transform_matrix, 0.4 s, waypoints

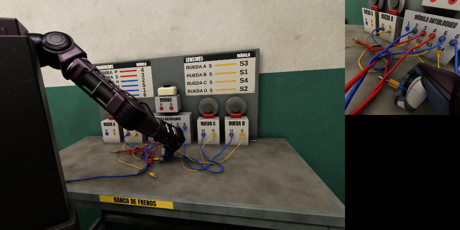R 142 -506 -2, 22 40 -89, 87 -49 0, 2, tips 15 25 90, 16 43 91, 6 37 61, -8 34 55, -18 33 49. Base. Camera -688 -199 423, 88 -41 -22, -44 -90 -7
matrix: 0.442 0.869 0.223 0.142 0.773 -0.495 0.398 -0.506 0.456 -0.003 -0.890 -0.002; gripper: 0.002; thumb: 0.015 0.025 0.090; index: 0.016 0.043 0.091; middle: 0.006 0.037 0.061; ring: -0.008 0.034 0.055; little: -0.018 0.033 0.049
base: 0.000 0.000 0.000

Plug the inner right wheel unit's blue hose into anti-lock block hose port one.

matrix: 0.442 0.869 0.224 0.142 0.772 -0.495 0.398 -0.506 0.456 -0.003 -0.890 -0.002; gripper: 0.000; thumb: 0.015 0.034 0.087; index: 0.018 0.035 0.087; middle: 0.006 0.037 0.057; ring: -0.008 0.034 0.051; little: -0.017 0.033 0.046
